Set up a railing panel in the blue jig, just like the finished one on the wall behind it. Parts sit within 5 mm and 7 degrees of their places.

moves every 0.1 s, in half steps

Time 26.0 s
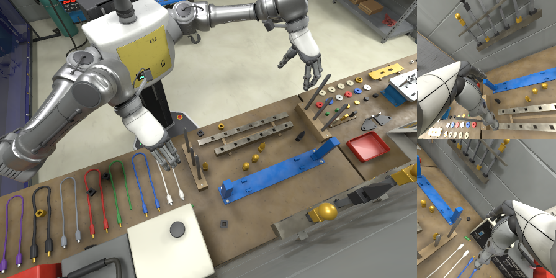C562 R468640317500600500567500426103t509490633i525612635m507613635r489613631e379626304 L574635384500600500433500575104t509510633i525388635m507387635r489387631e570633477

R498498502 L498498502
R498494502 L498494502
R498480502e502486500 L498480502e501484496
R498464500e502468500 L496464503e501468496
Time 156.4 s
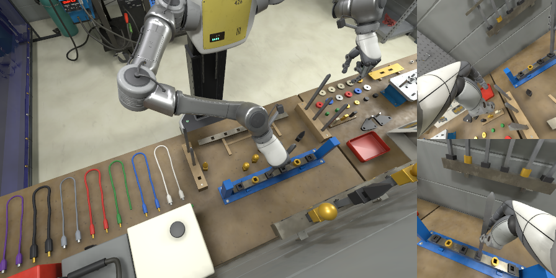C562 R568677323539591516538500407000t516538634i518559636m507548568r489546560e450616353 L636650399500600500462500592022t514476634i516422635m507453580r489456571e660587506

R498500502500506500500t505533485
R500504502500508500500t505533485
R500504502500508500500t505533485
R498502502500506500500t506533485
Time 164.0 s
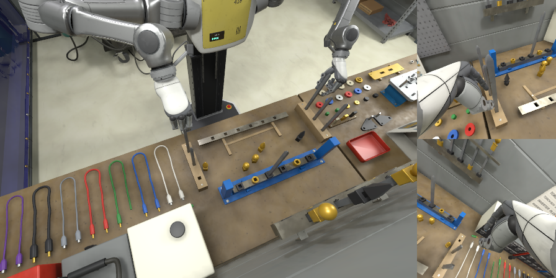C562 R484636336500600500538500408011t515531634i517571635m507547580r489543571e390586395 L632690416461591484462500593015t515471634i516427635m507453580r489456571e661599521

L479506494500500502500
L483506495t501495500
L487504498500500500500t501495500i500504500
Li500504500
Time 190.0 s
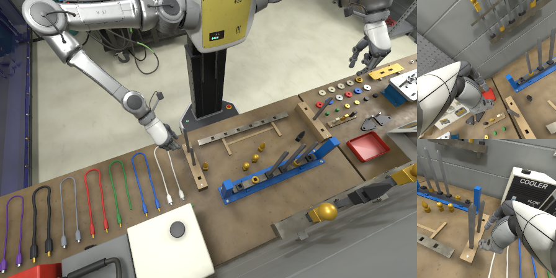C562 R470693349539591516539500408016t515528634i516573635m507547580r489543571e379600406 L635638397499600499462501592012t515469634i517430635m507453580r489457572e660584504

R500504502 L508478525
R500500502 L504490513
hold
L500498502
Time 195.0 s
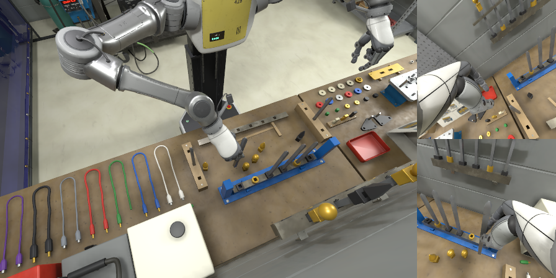C562 R531670326539591517538501408000t517539634i518560635m507548568r489547560e416598367 L636636399500600500461500592012t515469634i517430635m507453580r489457572e659584507

R585516461t504531486
R579522464t504531486
R566526472t504531486
R551528479t504531486e559524478
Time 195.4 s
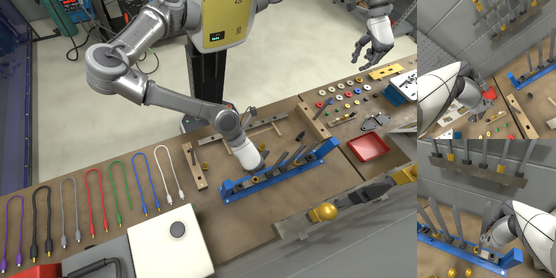C562 R548675319539591517538501408000t517539634i518561635m507548568r489547560e433604358 L636636399500600500461500592012t515469634i517430635m507453580r489457572e659584507

R532522486t504531486e542522485 Le499494494
R517516491t504531486e525522490
R504510497t504531486e511518494
Rt504531486e504510497
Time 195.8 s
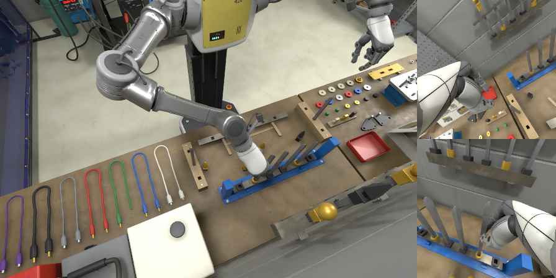C562 R552679317539591516538500407000t517539634i518561635m507548568r489547560e439607356 L636636399500600500461500592012t515469634i517430635m507453580r489457572e659583507

Rt504531486
Rt504531486
Rt504531486
Rt504531486
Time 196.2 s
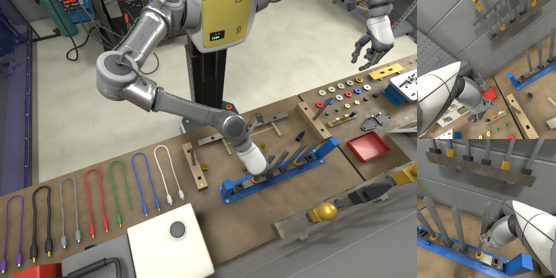C562 R552679317539591516538500407000t517539634i518561635m507548568r489547560e439608356 L636636399499600500461500592012t515469634i517430635m507453580r489457572e659583507

Rt504531486
Rt504531486
R496498501t504531486
Rt504531486
Rt504531486
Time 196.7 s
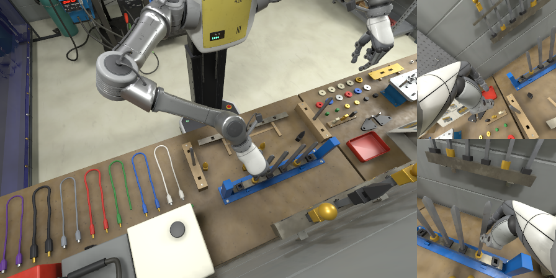C562 R551679317539591516538500407000t517539634i518561635m507548568r489547560e439608356 L636636399499600500461500592012t515469634i517430635m507453580r489457572e659583507

R496496503t504531486
Rt504531486
Rt504531486
Rt504531486
R498500502500502500500t504531486
R498502502500506500500t504531486
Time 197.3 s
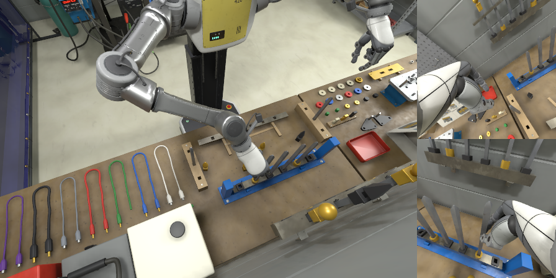C562 R551679317539591515536500407000t517539634i518561635m507548568r489547560e439608356 L636636399500600500461500592012t515469634i517430635m507453580r489457572e659583507

R497504505500510500500t504531486
R497504505500510500500t504531486
R496502503500508500500t504531486
R498502502t504531486
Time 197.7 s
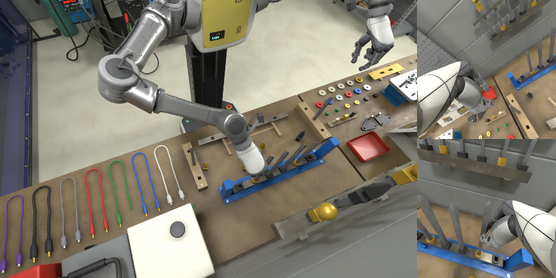C562 R551681317540591513531500405000t517539634i518561635m507548568r489547560e439610356 L636636399499600500461500592012t515469634i517430635m507453580r489457572e659583507

R498506502t504531486
R498508502t504531486
R496508503t504531486
R496508501t504531486
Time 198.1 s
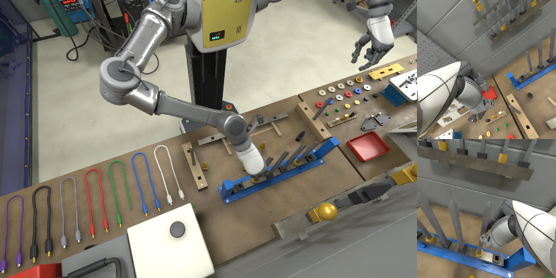C562 R551683317540591513530500405000t517539634i518561635m507548568r489547560e439612355 L636636399499600500461500592012t515469634i517430635m507453580r489457572e659583507

R496508501t504531486
R498508502t504531486
R498508502t504531486
R496508503t504531486
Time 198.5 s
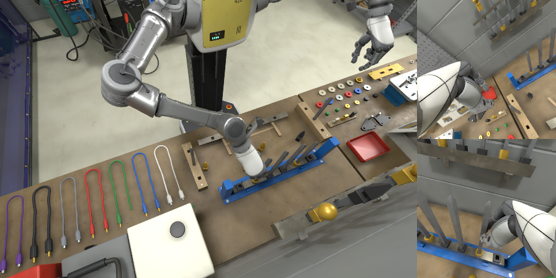C562 R551686317540591513530500405000t517539634i518561635m507548568r489547560e439614355 L636636399499600500461500592012t515469634i517430635m507453580r489457572e659583507

R496508503t504531486
R496508501t504531486e508504499
R498508500t504531486e508508499
R498508502t504531486e508512499
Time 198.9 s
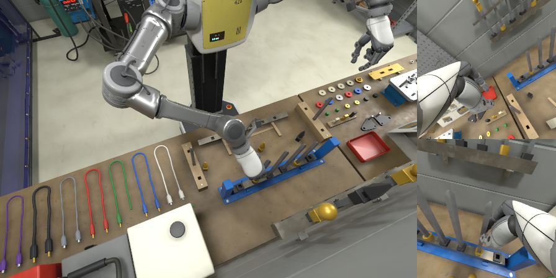C562 R551688317540591513530500405000t517539634i518561635m507548568r489547560e439616355 L636636399500600500461500592012t515469634i517430635m507453580r489457572e659584507

R498508502t504531486e502508498
R496506501t505531486e506506499
R496508503t505531486e506510499
R496508503t505531486e504510499
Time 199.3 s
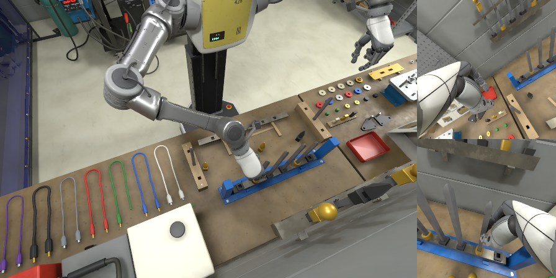C562 R551691317540591513530500405000t517539634i518561635m507548568r489547560e439618355 L636636399500600500461500592012t515469634i517430635m507453580r489457572e659584507

R498506500t505531486e504508497
R498510500t505531486e506508497
R498508502t505531486
R496510503t505531486
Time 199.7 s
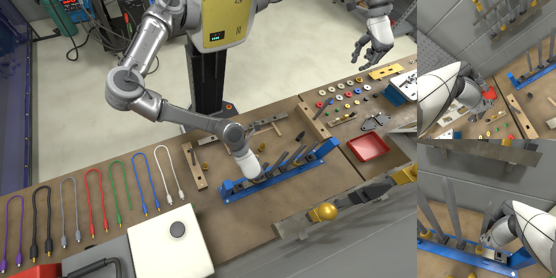C562 R551694317540591513530500405000t517539634i518561635m507548568r489547560e440619355 L636636399499600500461500592012t515469634i517430635m507453580r489457572e659583507

R498506502t505531486
R498508502t505531486
R498508502t505531486
R496508503t505531486
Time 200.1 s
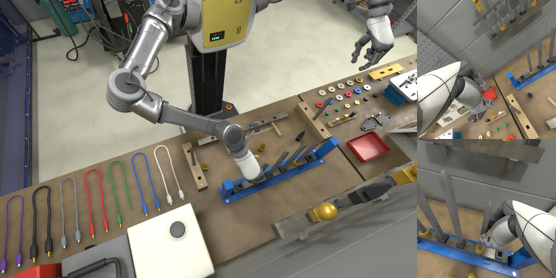C562 R551696317540591513530500405000t517539634i518561635m507548568r489547560e440621355 L636636399500600500461500592012t515469634i517430635m507453580r489457572e659583507

R496504501t505531486
R498502500t505531486
Rt505531486
Rt505531486
R498498500t505531486
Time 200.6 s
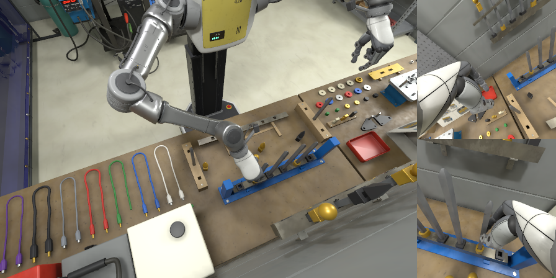C562 R551696317540591513530500405000t517539634i518561635m507548568r489547560e440622355 L636636399500600500461500592012t515469634i517430635m507453580r489457572e659583507

Rt505531486
Rt505531486
Rt505531486
Rt505531486
R498496502t505531486
Rt505531486
Rt505531486
Rt505531486
R498498500t503519493i503480492
Rt500503499i500496499
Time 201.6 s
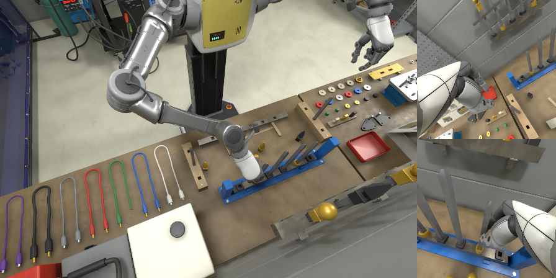C562 R551696317540591513530500405000t517539634i518561636m507548568r489547560e440622355 L636636399500600500461500592012t515469634i517430635m507453580r489457572e659583507

Rt500499500i500501500
hold
Rt500500499i500501500
hold
Rt500497500i500504500
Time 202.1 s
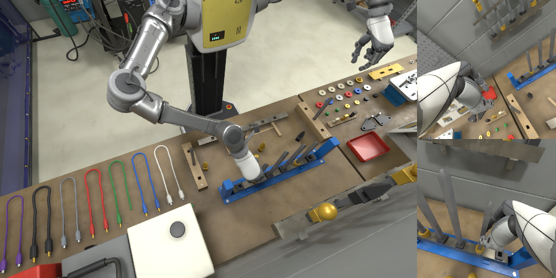C562 R551696317540591513530500405003t516536633i518563636m507548568r489547560e440622355 L636636399499600500461500592012t515469634i517430635m507453580r489457572e659583507

Rt499494500i499508499m500498503r500498504
Rt499493501m500499508r500499505
Rt500497501i499504500m500501506r500499506
Rm500500504r500499506
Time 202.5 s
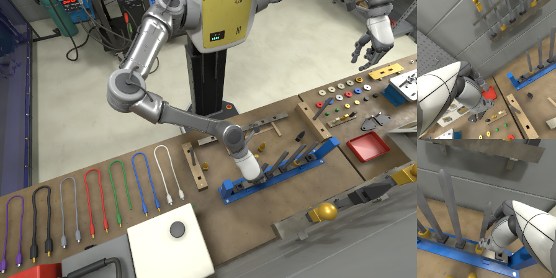C562 R551696317540591513530500405013t515530634i517571635m507548575r489545566e440622355 L636636399500600500461500592012t515469634i517430635m507453580r489457572e659583507

Rm500500502r500499505
R492496501m500500502r500498504
R475492496m499500502
R454486490m499500502
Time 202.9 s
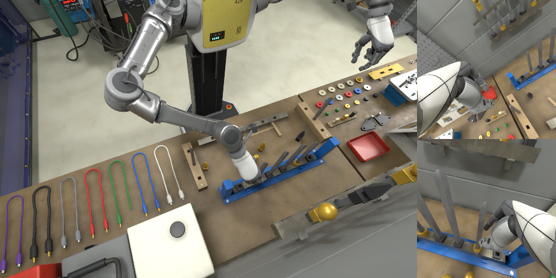C562 R548695316540591513530500405012t515531634i517570635m507547577r489543571e438621355 L636636399499600500461500592012t515469634i517430635m507453580r489457572e659583507

R433474485m500500502
R419464492498500502500t500498500i500502500m500500502
R411458503497498507500t500497500i500503500m500500502e439444525
R409454516497498509500m500500502e440438531
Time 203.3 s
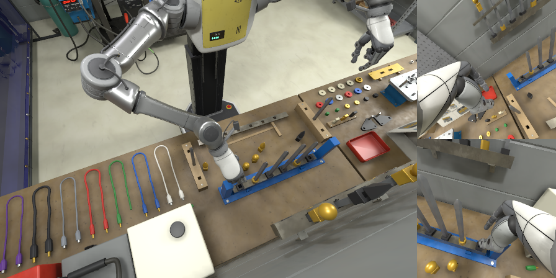C562 R532689315538592512531499405014t515529634i517572636m507547579r489543571e425613360 L636636399499600500461500592012t515469634i517430635m507453580r489457572e659583507

R411452528496498513500
R415454537496496515500
R418452541497496517500
R418454543495496519500
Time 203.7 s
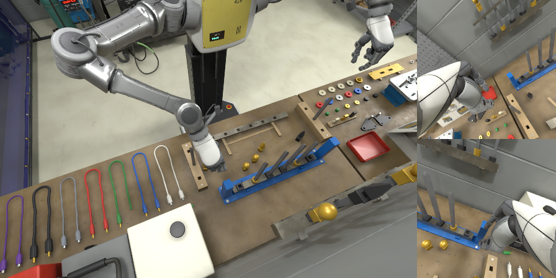C562 R511677323527596508533499405016t515528634i517573636m507547580r489543571e410601370 L636636399499600500461500592012t515469634i517430635m507453580r489457572e659583507

R418456545494494523500
R421460546494494523500
R427470545492494524500e461466545
R434482542492494524500
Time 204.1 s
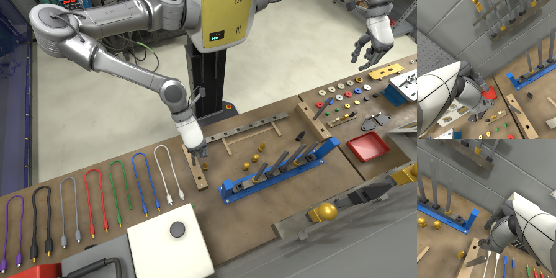C562 R494670332511599502537498407016t515528634i517573636m507547580r489543571e399593381 L636636399500600500461500592012t515469634i517430635m507453580r489457572e659583507

R445500534494496521500
R458512526497496517500
R471518517498498511500
R483514509
